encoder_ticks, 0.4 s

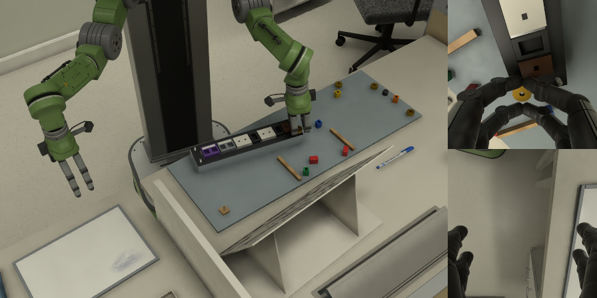R joints 35 -23 79 50 130 134 80, 408 -428 92, 0 0 -100, 97 25 0, 126, tips 18 -74 147, 18 74 147, -18 74 147, -18 -74 147. L joints -2 -29 83 47 35 -123 26, 475 213 68, 4 12 -99, -95 30 0, 0, tips 18 7 144, 18 -8 145, -18 -4 143, -18 6 143. Torso joints 677. Base. Camera 1369 -362 1129, -63 24 -74, 37 93 -2
2450,1790,2946,2615,3530,3576,2959,126,18,-74,147,18,74,147,-18,74,147,-18,-74,147,2024,1723,2988,2582,2450,652,2343,0,18,7,144,18,-8,145,-18,-4,143,-18,6,143,677,0,0,2048

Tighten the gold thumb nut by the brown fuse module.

2450,1789,2945,2616,3531,3576,2959,126,18,-74,147,18,74,147,-18,74,147,-18,-74,147,2026,1717,3018,2579,2468,624,2359,8,19,17,146,18,-15,145,-18,-16,145,-18,16,145,678,0,0,2048
